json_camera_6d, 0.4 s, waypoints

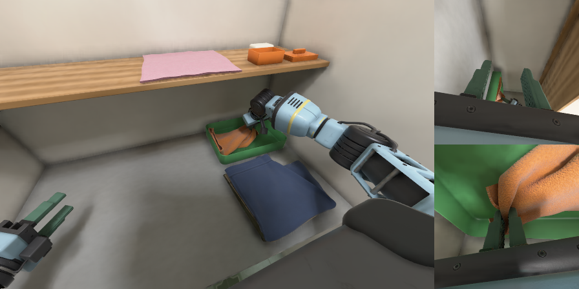R 171 -86 760, 2 33 94, -92 38 -12, 8. L -390 151 389, 8 -57 82, 21 -79 -57, 46. Base. Head -22 42. Camera 1326, 0 -74 -67
{"right": {"position": [0.171, -0.086, 0.760], "rotation": [0.400, 0.861, -0.314, -0.916, 0.384, -0.116], "gripper": 0.008}, "left": {"position": [-0.390, 0.151, 0.389], "rotation": [-0.975, -0.214, -0.054, 0.206, -0.794, -0.572], "gripper": 0.046}, "base": [0.000, 0.000, 0.000], "head": [-0.385, 0.733]}

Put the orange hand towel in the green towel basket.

{"right": {"position": [0.215, -0.103, 0.769], "rotation": [0.593, 0.729, -0.341, -0.792, 0.604, -0.085], "gripper": 0.005}, "left": {"position": [-0.390, 0.151, 0.389], "rotation": [-0.975, -0.214, -0.054, 0.206, -0.794, -0.572], "gripper": 0.046}, "base": [0.000, 0.000, 0.000], "head": [-0.383, 0.734]}
